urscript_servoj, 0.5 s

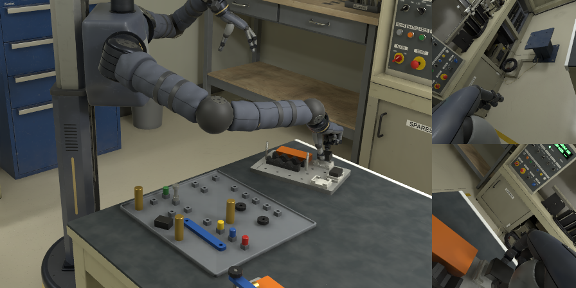R joints 73 40 -81 72 100 -41 -39, 674 -171 57, 17 7 -98, 53 83 16, 12, tips 15 28 124, 15 65 125, 6 45 63, -10 42 56, -22 42 50. L joints 49 68 -19 135 71 -101 50, 423 293 256, 0 0 -100, -100 0 0, 96, tips 15 12 123, 21 -106 124, 4 -106 125, -12 -107 122, -28 -104 102. Torso joints 560. Base. Camera 275 -1794 802, 4 91 -41, 100 -3 3
servoj([1.2654, 0.7016, -1.4149, 1.2530, 1.7402, -0.7137, -0.6789]) # right
rq_move(223) # right
set_thumb([0.015, 0.028, 0.124]) # right
set_index([0.015, 0.065, 0.125]) # right
set_middle([0.006, 0.045, 0.063]) # right
set_ring([-0.010, 0.042, 0.056]) # right
set_little([-0.022, 0.042, 0.050]) # right
servoj([0.8612, 1.1832, -0.3313, 2.3628, 1.2335, -1.7702, 0.8646]) # left
rq_move(0) # left
set_thumb([0.015, 0.012, 0.123]) # left
set_index([0.021, -0.106, 0.124]) # left
set_middle([0.004, -0.106, 0.125]) # left
set_ring([-0.012, -0.107, 0.122]) # left
set_little([-0.028, -0.104, 0.102]) # left
set_torso([0.560])
set_base([0.000, 0.000, 0.0000])

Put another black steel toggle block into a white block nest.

servoj([1.2528, 0.6906, -1.4162, 1.2350, 1.7368, -0.7144, -0.6873]) # right
rq_move(255) # right
set_thumb([0.017, 0.050, 0.117]) # right
set_index([0.018, 0.043, 0.118]) # right
set_middle([0.006, 0.045, 0.062]) # right
set_ring([-0.011, 0.042, 0.057]) # right
set_little([-0.021, 0.041, 0.051]) # right
